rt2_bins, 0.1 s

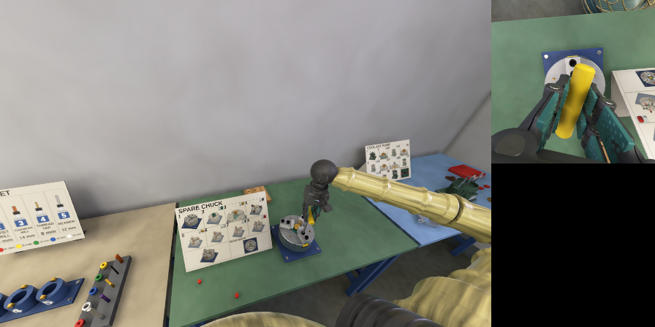R 440 -465 256, -1 0 -100, 49 87 0, 20. Base. Camera 131 -36 834, 76 -33 -57, -40 -92 0

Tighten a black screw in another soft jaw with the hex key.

0 128 128 128 128 128 89 255 128 128 128
